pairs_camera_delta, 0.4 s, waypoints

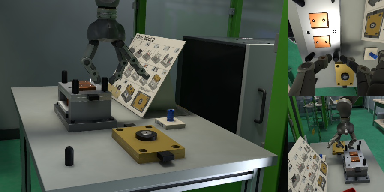R -119 -57 1071, -5 97 22, 95 -2 32, 23, tips 0 -24 176, 30 123 158, 0 22 178, -30 123 159. Camera 340, 5 -97 -22

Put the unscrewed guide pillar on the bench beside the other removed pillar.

position x=-1 y=-1 z=+0 rotation rx=-2.7 ry=+50.5 rz=+11.1 grip=-1 thumb thumb_x=+0 thumb_y=+0 thumb_z=+0 index index_x=+0 index_y=+1 index_z=-1 middle middle_x=+0 middle_y=-1 middle_z=+0 ring ring_x=+0 ring_y=+3 ring_z=-3
